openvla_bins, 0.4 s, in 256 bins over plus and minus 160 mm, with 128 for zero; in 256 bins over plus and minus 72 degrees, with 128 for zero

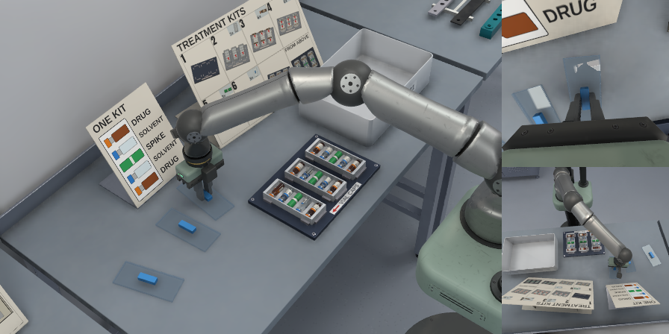R -115 63 1739, 6 69 72, 73 -53 44, 15. Camera 1312, -6 -69 -72

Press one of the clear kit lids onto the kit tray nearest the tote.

154 103 114 128 127 127 0
